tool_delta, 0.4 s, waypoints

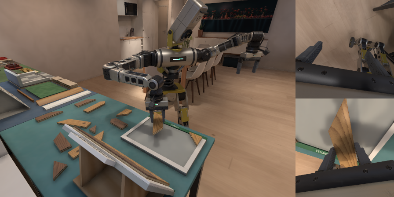R 49 456 677, 7 100 0, -100 7 6, 49. L 634 280 963, 0 100 0, -98 0 -22, 110. Base. Camera 531, 0 44 90, 100 1 0

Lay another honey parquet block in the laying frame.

R567380507503499477495 L500500500
